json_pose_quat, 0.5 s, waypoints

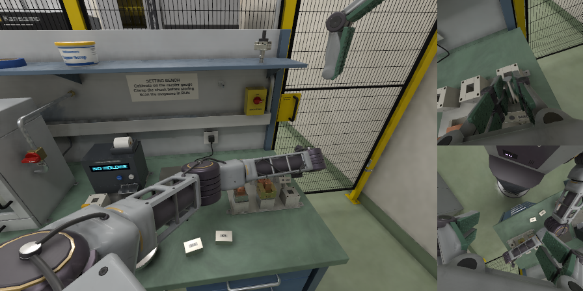R 351 27 611, 0 0 -100, 0 100 0, 112. L 826 240 103, 47 51 -72, 70 -71 -4, 19. Camera 100 56 653, 67 52 -52, 61 -79 0
{"right": {"position": [0.351, 0.027, 0.611], "rotation": [0.001, 0.000, -1.000, 0.001], "gripper": 0.112}, "left": {"position": [0.826, 0.240, 0.103], "rotation": [0.161, -0.860, -0.345, -0.339], "gripper": 0.019}}

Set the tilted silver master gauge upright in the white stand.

{"right": {"position": [0.351, 0.028, 0.611]}, "left": {"position": [0.822, 0.236, 0.109], "rotation": [0.182, -0.839, -0.340, -0.383], "gripper": 0.000}}
